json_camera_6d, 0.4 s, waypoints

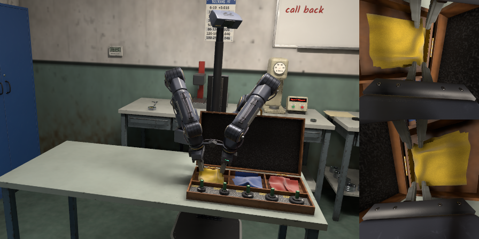R 110 239 1490, 21 86 47, -19 51 -84, 13. L 212 247 1472, -16 83 54, 19 -51 84, 13. Base. Camera 636, 3 -97 -24
{"right": {"position": [0.110, 0.239, 1.490], "rotation": [0.959, -0.085, -0.271, -0.192, 0.507, -0.840], "gripper": 0.013}, "left": {"position": [0.212, 0.247, 1.472], "rotation": [-0.968, -0.237, 0.078, 0.192, -0.509, 0.839], "gripper": 0.013}, "base": [0.000, 0.000, 0.000]}

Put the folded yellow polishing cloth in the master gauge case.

{"right": {"position": [0.110, 0.216, 1.485], "rotation": [0.958, -0.084, -0.274, -0.192, 0.521, -0.832], "gripper": 0.018}, "left": {"position": [0.213, 0.223, 1.467], "rotation": [-0.969, -0.235, 0.075, 0.191, -0.523, 0.831], "gripper": 0.018}, "base": [0.000, 0.000, 0.000]}
